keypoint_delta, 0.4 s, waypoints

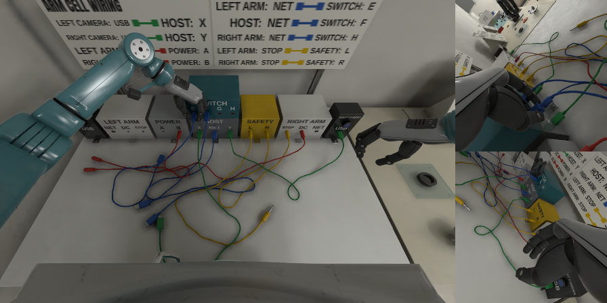R 359 374 245, 0 100 0, -77 0 64, 28, tips 16 25 124, 24 68 125, 7 69 125. L -108 406 419, 1 100 7, -100 0 7, 9, tips 16 -34 124, 23 -59 125, 1 -57 125. Base. Head 0 55. Camera 547, 0 82 57, 100 0 0

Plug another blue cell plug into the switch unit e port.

R500500499496499504503499498t500500500i500500500m500500500 L499493499504500497495500498t501501500i500498500m500499500 B500500500
